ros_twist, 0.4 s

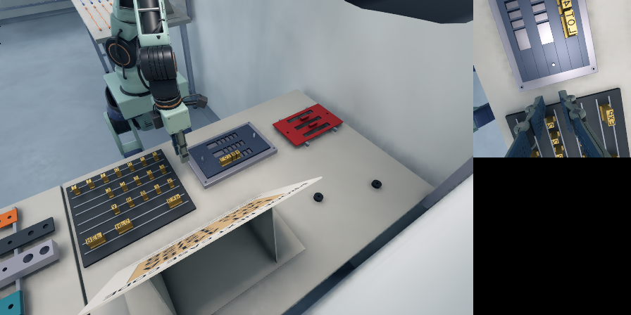R 426 -12 75, 0 0 -100, 100 0 1, 28. Base. Camera 920 -140 618, -54 36 -76, 54 84 1

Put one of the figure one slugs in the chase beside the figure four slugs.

twist: {linear: {x: -0.089, y: -0.233, z: -0.003}, angular: {x: 0.00, y: 0.00, z: 0.00}}
gripper: {position: 0.028}
cmd_vel: {linear: {x: 0.000, y: 0.000}, angular: {z: 0.000}}
